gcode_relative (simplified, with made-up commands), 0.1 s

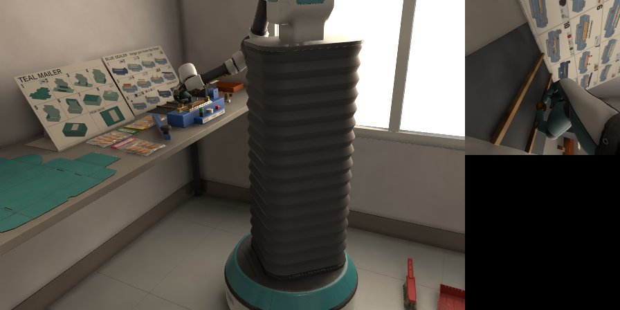R 307 -595 795, -40 -36 -84, 68 -73 0, 8, tips 18 30 106, 18 62 108, 6 44 64, -10 42 57, -22 41 52. Base. Camera 532 1258 1277, -22 -90 -38, -97 25 -5

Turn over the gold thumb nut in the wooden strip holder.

G91 G1 X-0.4 Y-1.1 Z0.0 A-2.1 B2.4 C-0.1 S0.0
